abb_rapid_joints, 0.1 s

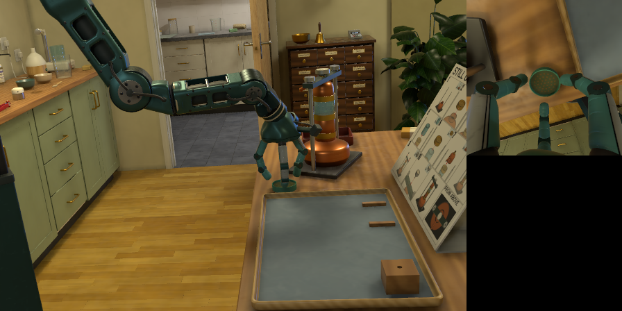R joints 24 20 73 19 -57 150, 525 -169 33, 0 0 -100, -100 0 0, 63, tips 0 -41 152, 34 20 152, -34 20 152. Torso joints 843. Base. Camera -168 -1184 484, 46 83 -30, 86 -51 -9
MoveAbsJ [24.4,19.6,73.0,18.7,-56.7,150.2], vmax, fine, tool0;
g_MoveTo 63.2;
Set_thumb [0.0,-40.7,152.4];
Set_index [34.2,19.7,152.1];
Set_middle [-34.2,19.7,152.4];
Set_torso [842.7];
Set_base [0.0,0.0,0.0];

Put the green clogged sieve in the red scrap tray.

MoveAbsJ [24.4,19.8,70.2,19.2,-54.2,149.2], vmax, fine, tool0;
g_MoveTo 67.8;
Set_thumb [0.0,-42.6,152.3];
Set_index [36.6,21.0,152.6];
Set_middle [-35.6,20.3,152.7];
